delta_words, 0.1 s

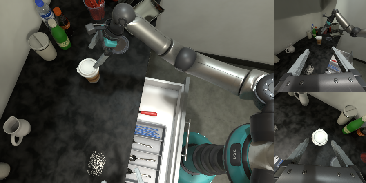R -156 679 379, -54 83 -15, -28 -1 96, 80. L -32 557 -53, -30 34 89, 94 -6 34, 80. Camera 1015, 2 95 32, 100 -2 0

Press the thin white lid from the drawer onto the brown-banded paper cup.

R right 22 up 17 away 6 tipnear 1 tipleft 1 L right 0
